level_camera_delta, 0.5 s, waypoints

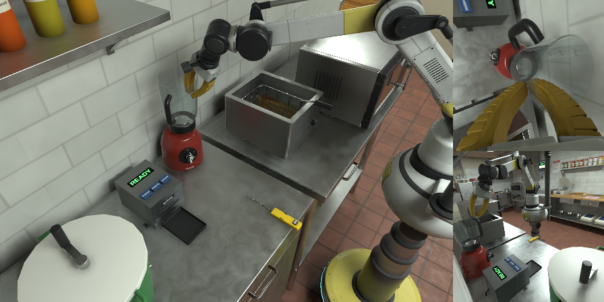R -122 603 945, -37 88 30, -69 -48 54, 4. Camera 1838, -1 68 74, 100 1 0

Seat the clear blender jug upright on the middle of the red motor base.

R497501497501500502496
